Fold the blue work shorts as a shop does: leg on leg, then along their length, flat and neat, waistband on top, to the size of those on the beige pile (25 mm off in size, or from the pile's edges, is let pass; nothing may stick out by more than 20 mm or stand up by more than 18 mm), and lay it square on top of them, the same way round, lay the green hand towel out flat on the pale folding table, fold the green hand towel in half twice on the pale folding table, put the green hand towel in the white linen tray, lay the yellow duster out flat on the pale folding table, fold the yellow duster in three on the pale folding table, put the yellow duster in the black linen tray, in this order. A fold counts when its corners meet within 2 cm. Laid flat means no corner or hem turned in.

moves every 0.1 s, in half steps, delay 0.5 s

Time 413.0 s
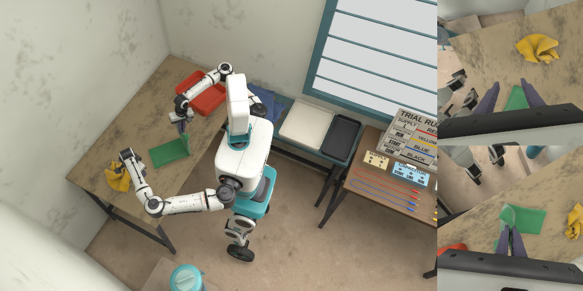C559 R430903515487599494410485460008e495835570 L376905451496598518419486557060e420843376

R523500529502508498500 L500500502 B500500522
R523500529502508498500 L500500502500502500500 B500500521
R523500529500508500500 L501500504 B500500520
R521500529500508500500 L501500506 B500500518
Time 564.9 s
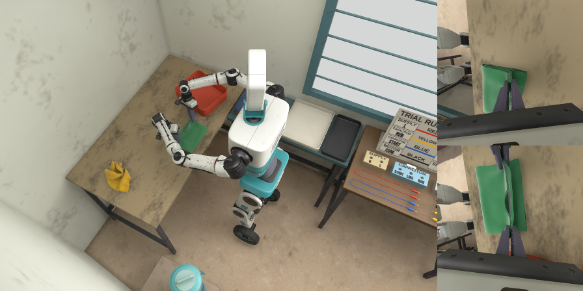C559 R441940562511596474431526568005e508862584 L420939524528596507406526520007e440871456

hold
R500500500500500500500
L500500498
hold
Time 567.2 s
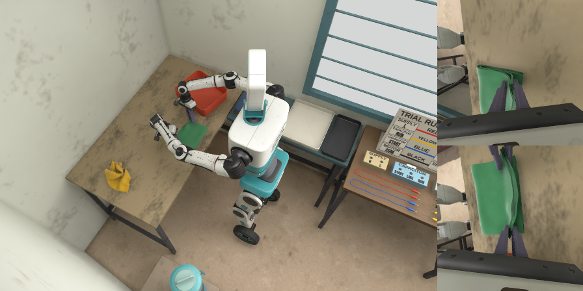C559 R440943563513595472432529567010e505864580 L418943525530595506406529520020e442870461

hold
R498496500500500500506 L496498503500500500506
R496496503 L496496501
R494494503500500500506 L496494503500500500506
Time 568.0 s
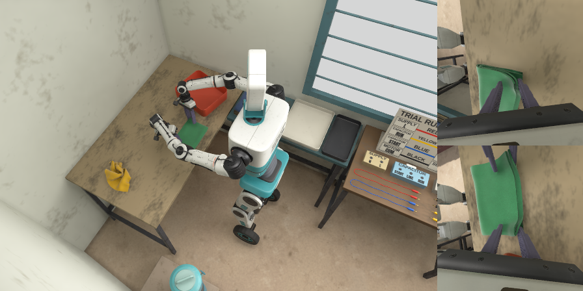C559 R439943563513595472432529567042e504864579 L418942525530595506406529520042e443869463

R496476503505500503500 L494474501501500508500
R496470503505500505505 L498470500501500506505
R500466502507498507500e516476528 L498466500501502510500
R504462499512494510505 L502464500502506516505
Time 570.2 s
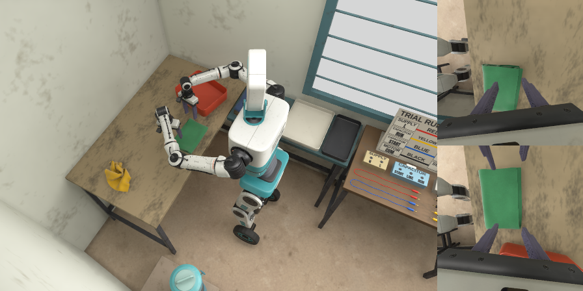C559 R440926563501599487424509565066e512853590 L418925525511599508404509528066e436866450

R509536493507482505500 L511538494499518508500
R506530497 L506532497499510504500
R504526499 L506526497500504500500
R504522497e500504500 L504522497
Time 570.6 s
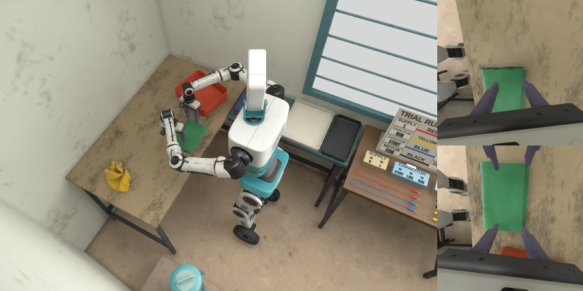C559 R442936559499600491417504556066e513859590 L423935523507600506408504538066e437872447

R504518497 L504518497
R502512500 L502514500
R502510500 L502512500
R502508500
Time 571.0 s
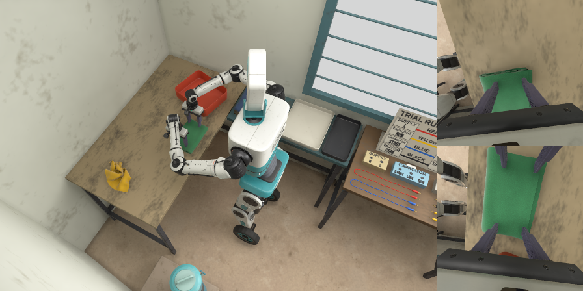C559 R444944558497600495412500547066e514862590 L425943522503600506412500548066e438875445

hold
hold
hold
L504506497
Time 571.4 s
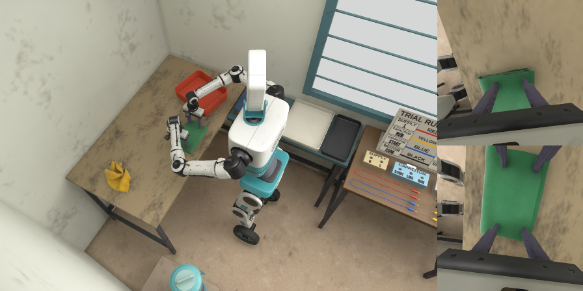C559 R444947558497600495412500547066e514862590 L425946522503600506412500548066e438877445

R506506497 L507506495
R511506494 L513508492
R523506491 L521508489
R530506487 L528506484
R536506483 L536506481e496504476
R539506480 L539508478
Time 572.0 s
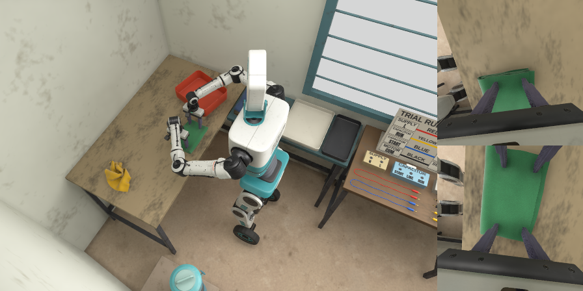C559 R444947558497600495412499547066e514862590 L425946522503600506412499548066e438877445

R543506479 L543506475
R545506477 L545506475
R545506477 L543506475
R543504479 L541506476
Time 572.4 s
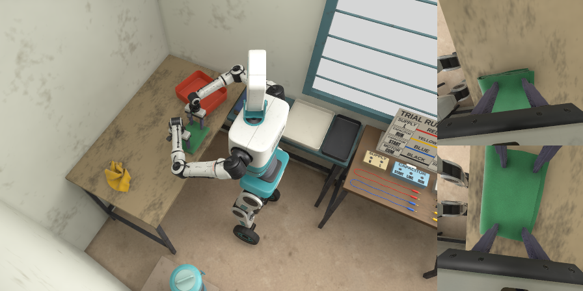C559 R449947556496600495412499547066e517862592 L430946520502600507412499548066e438878441

R538506482 L537506478
R532506483e509496505 L534508483
R525506488 L524508486
R517506493 L517506489
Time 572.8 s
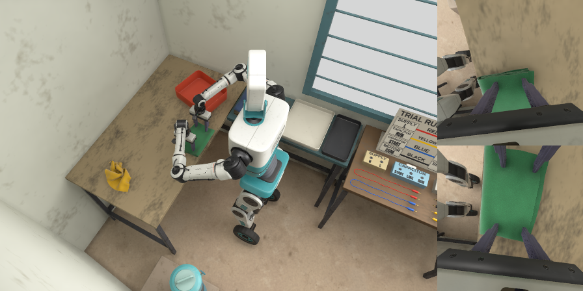C559 R457947551496600495412499547066e521863595 L438946515502600507412499548066e438879436

R512506496
L506504497
R504494499 L504494497
R504478499 L504480497
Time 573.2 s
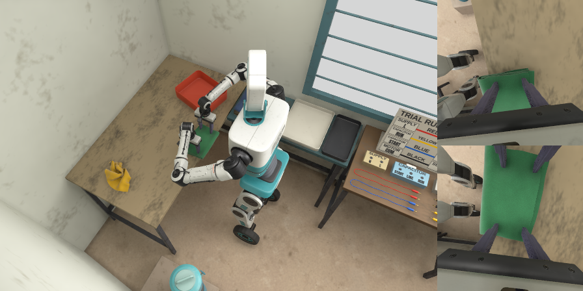C559 R464947547496600495412499547066e523862597 L445946512502600507412499548066e439880433

R504456499 L502458498
R504442499 L502442498
R502458500 L502458500
hold
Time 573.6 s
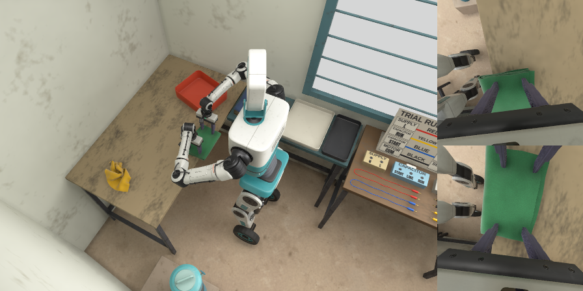C559 R465947547497600495412499547066e524862597 L447946511503600506412499548066e438880432

hold
hold
R517502493506496511505 L515500490506504513505
R534502485514492524500 L532500481514508524500
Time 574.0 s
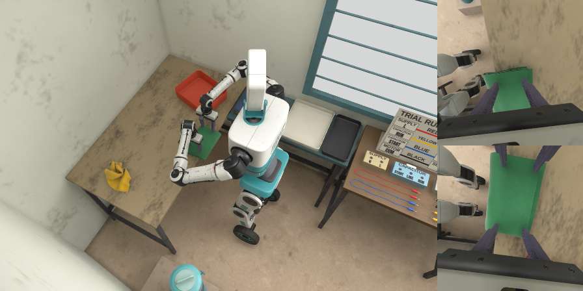C559 R466937546497600495412500547066e525858598 L447937510503600506412500548066e437877433

R540500482515490530500 L537500478516508528500
R534500483515490530507 L534502481516508528507
R530502485514492528500 L530504485516508528500
R526502486514492528503e510514502 L527502488514508528503
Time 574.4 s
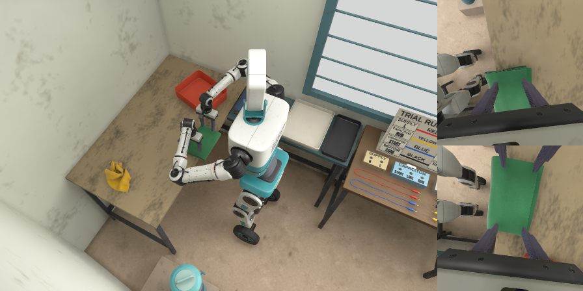C559 R466937546496600496412499547066e526858599 L447936510502600507412499548066e437877431

R523500489514492528500 L523500489514508528500
R517500491514492528500 L517500489514510526500
R513506492512490525500 L515506492513512522500
R511512490509486521500 L513514494513512520500
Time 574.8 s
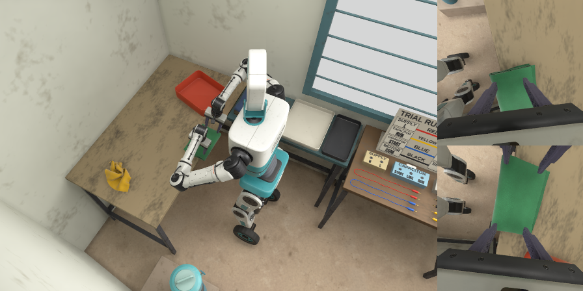C559 R474937543474596506412474539073e532860602 L455936506481596519418474552073e438880424

R509522493507486519500 L512524496513512518500
R507532495507486519500 L510532497513514516500
R505538495507486519500 L508538499513514516500
R503538495507486519500 L506538499511514517500e511510478
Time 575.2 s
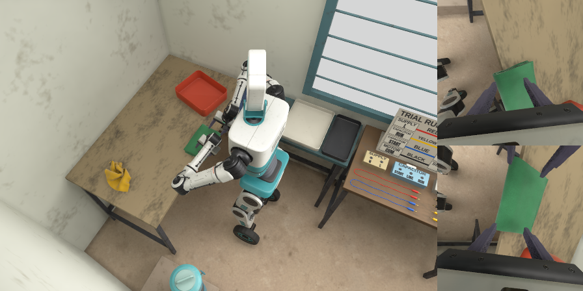C559 R479937540454588513418452530076e534865601 L459936503464588532430452553076e440884421

R502524498 L504526499
R500508500501496504500 L500510500503504504500
hold
hold
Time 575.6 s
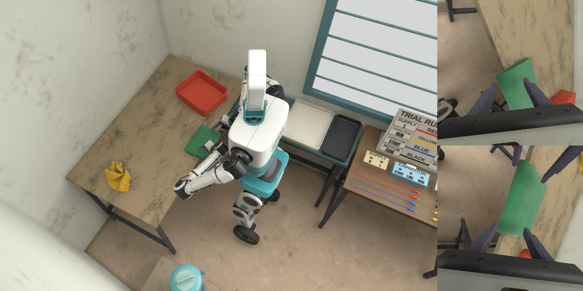C559 R481942539440579512423439519076e539872601 L462942502457579544442438554076e443888415

R484508504 L489506510
R469514507 L477514522
R465514507 L473516524
R471510508e483494496 L477512520
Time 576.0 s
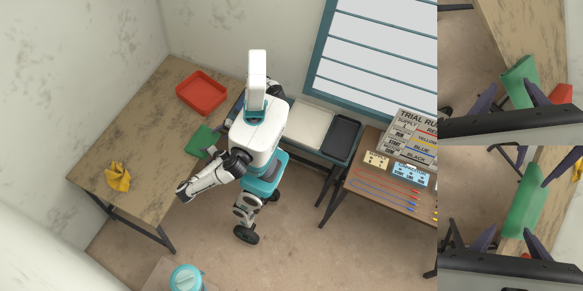C559 R481947538434574511427433513076e541874601 L462947502454574550450432554076e444888414

R481508505 L486506512
R488504504500500500489 L491502507500500500489
hold
R502496500500500500478 L500498500500500500478
